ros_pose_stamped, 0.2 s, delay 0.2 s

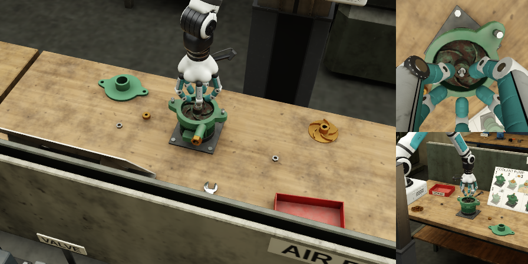R 527 -194 163, 0 0 -100, 96 -28 0, 38, tips 0 -28 146, 26 -9 146, 16 22 146, -16 22 146, -27 -9 147. Base. Camera 1416 53 1090, -62 -17 -76, -27 96 1
pose: {position: {x: 0.5270, y: -0.1943, z: 0.1628}, orientation: {x: 0.800, y: 0.600, z: 0.000, w: 0.000}}
gripper: {position: 0.0384}
thumb: {thumb_x: 0.0000, thumb_y: -0.0276, thumb_z: 0.1463}
index: {index_x: 0.0262, index_y: -0.0086, index_z: 0.1462}
middle: {middle_x: 0.0158, middle_y: 0.0218, middle_z: 0.1461}
ring: {ring_x: -0.0159, ring_y: 0.0220, ring_z: 0.1464}
little: {little_x: -0.0266, little_y: -0.0088, little_z: 0.1466}
base: {forward: 0.0000, left: 0.0000, turn_left: 0.000}

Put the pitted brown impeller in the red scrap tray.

pose: {position: {x: 0.5267, y: -0.1951, z: 0.1239}, orientation: {x: 0.809, y: 0.588, z: -0.002, w: -0.001}}
gripper: {position: 0.0385}
thumb: {thumb_x: 0.0000, thumb_y: -0.0282, thumb_z: 0.1463}
index: {index_x: 0.0267, index_y: -0.0091, index_z: 0.1458}
middle: {middle_x: 0.0162, middle_y: 0.0219, middle_z: 0.1458}
ring: {ring_x: -0.0167, ring_y: 0.0217, ring_z: 0.1460}
little: {little_x: -0.0267, little_y: -0.0086, little_z: 0.1468}
